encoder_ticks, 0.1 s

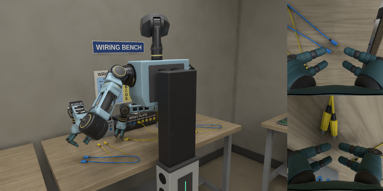R joints 33 3 -71 80 28 -77 -72, 393 88 17, 15 17 -98, -76 65 0, 14, tips 19 -16 109, 19 15 109, -19 15 109, -19 -15 109. L joints -38 36 25 130 44 -102 -83, 245 393 102, -8 0 -100, 0 100 0, 34, tips 19 25 110, 19 -25 110, -19 -25 110, -19 25 109. Torso joints 859. Base. Camera -791 663 574, 81 -55 -19, -56 -83 -3
2425,2085,1236,2958,2367,1175,1229,14,19,-16,109,19,15,109,-19,15,109,-19,-15,109,1612,2460,2337,3529,2552,885,1103,34,19,25,110,19,-25,110,-19,-25,110,-19,25,109,859,0,0,2048

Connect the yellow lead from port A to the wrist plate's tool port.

2407,2098,1227,2944,2361,1210,1220,14,19,-15,109,19,15,109,-19,15,109,-19,-15,109,1612,2460,2337,3529,2552,885,1103,34,19,25,110,19,-25,110,-19,-25,110,-19,25,110,859,0,0,2048
